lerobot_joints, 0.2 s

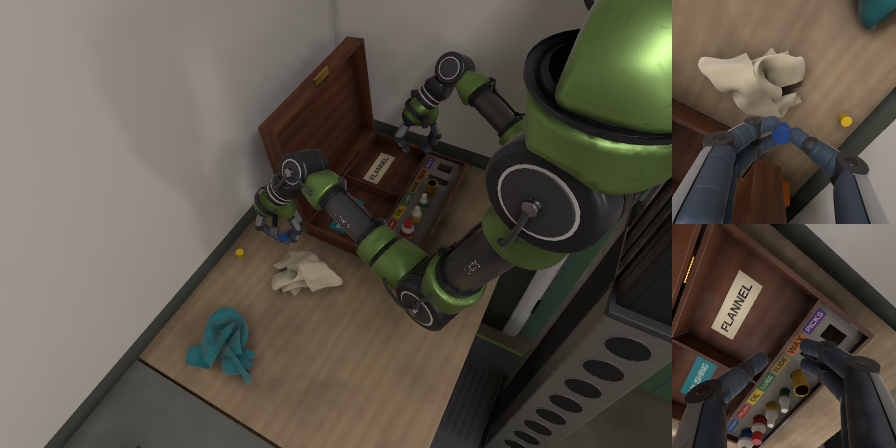R joints 24 -11 118 35 -87 120, 410 -300 120, -1 0 -100, -77 -64 0, 34, tips 0 -26 145, 12 25 146, -12 25 147. L joints -19 10 92 -29 -74 -133, 570 108 108, 1 0 -100, 89 45 1, 10, tips 0 14 144, 12 -13 146, -12 -13 146. Torso joints 736. Base. Camera 114 593 983, 33 -52 -79, -87 -49 -3
{"right_j1.pos": 24.2, "right_j2.pos": -11.4, "right_j3.pos": 117.9, "right_j4.pos": 35.2, "right_j5.pos": -87.3, "right_j6.pos": 120.4, "right_grip.pos": 27, "right_thumb_x.pos": 0.0, "right_thumb_y.pos": -26.2, "right_thumb_z.pos": 145.0, "right_index_x.pos": 11.5, "right_index_y.pos": 25.4, "right_index_z.pos": 146.5, "right_middle_x.pos": -11.5, "right_middle_y.pos": 24.9, "right_middle_z.pos": 146.7, "left_j1.pos": -18.8, "left_j2.pos": 10.4, "left_j3.pos": 91.8, "left_j4.pos": -28.8, "left_j5.pos": -73.5, "left_j6.pos": -133.3, "left_grip.pos": 8, "left_thumb_x.pos": 0.0, "left_thumb_y.pos": 13.6, "left_thumb_z.pos": 144.2, "left_index_x.pos": 11.5, "left_index_y.pos": -13.3, "left_index_z.pos": 146.1, "left_middle_x.pos": -11.5, "left_middle_y.pos": -13.4, "left_middle_z.pos": 146.2, "t1.pos": 735.8, "forward.pos": 0.0, "left.pos": 0.0, "turn_left.pos": 0.0}

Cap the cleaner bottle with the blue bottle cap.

{"right_j1.pos": 24.2, "right_j2.pos": -11.3, "right_j3.pos": 117.9, "right_j4.pos": 35.2, "right_j5.pos": -87.2, "right_j6.pos": 120.4, "right_grip.pos": 27, "right_thumb_x.pos": 0.0, "right_thumb_y.pos": -25.4, "right_thumb_z.pos": 145.1, "right_index_x.pos": 11.5, "right_index_y.pos": 25.5, "right_index_z.pos": 146.4, "right_middle_x.pos": -11.5, "right_middle_y.pos": 25.2, "right_middle_z.pos": 146.8, "left_j1.pos": -22.3, "left_j2.pos": 4.7, "left_j3.pos": 101.1, "left_j4.pos": -28.1, "left_j5.pos": -77.3, "left_j6.pos": -134.7, "left_grip.pos": 0, "left_thumb_x.pos": 0.0, "left_thumb_y.pos": 0.0, "left_thumb_z.pos": 138.3, "left_index_x.pos": 11.5, "left_index_y.pos": -2.2, "left_index_z.pos": 141.8, "left_middle_x.pos": -11.5, "left_middle_y.pos": -2.1, "left_middle_z.pos": 141.8, "t1.pos": 735.8, "forward.pos": 0.0, "left.pos": 0.0, "turn_left.pos": 0.0}
